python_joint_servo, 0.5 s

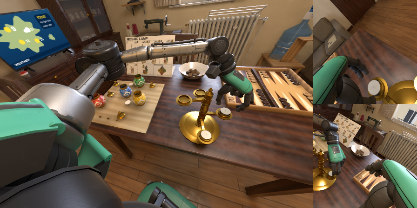R joints 82 64 -38 96 112 -81 -3, 512 -229 346, -10 37 -92, 73 66 19, 96, tips 15 -12 123, 21 106 124, 4 106 125, -13 107 122, -28 104 102. L joints 104 36 -93 93 112 -57 -34, 519 8 158, 0 0 -100, -10 100 0, 50, tips 15 -14 125, 24 -79 126, 6 -79 125, -10 -40 65, -21 -39 59. Torso joints 191. Base. Head 35 37. Camera 153 50 477, 52 46 -72, 57 -81 -11
right.servo_j([1.423, 1.115, -0.664, 1.683, 1.946, -1.406, -0.059])
right.gripper.move(0.096)
right.move_thumb(0.015, -0.012, 0.123)
right.move_index(0.021, 0.106, 0.124)
right.move_middle(0.004, 0.106, 0.125)
right.move_ring(-0.013, 0.107, 0.122)
right.move_little(-0.028, 0.104, 0.102)
left.servo_j([1.819, 0.634, -1.617, 1.618, 1.959, -0.995, -0.595])
left.gripper.move(0.050)
left.move_thumb(0.015, -0.014, 0.125)
left.move_index(0.024, -0.079, 0.126)
left.move_middle(0.006, -0.079, 0.125)
left.move_ring(-0.010, -0.040, 0.065)
left.move_little(-0.021, -0.039, 0.059)
torso.move(0.191)
base.move(0.000, 0.000, 0.000)
head.move(0.619, 0.647)

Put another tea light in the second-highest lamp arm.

right.servo_j([1.421, 1.114, -0.665, 1.683, 1.945, -1.404, -0.060])
left.servo_j([2.000, 0.706, -1.564, 1.661, 2.055, -1.132, -0.489])
left.move_index(0.024, -0.079, 0.125)
left.move_ring(-0.010, -0.040, 0.066)
torso.move(0.192)
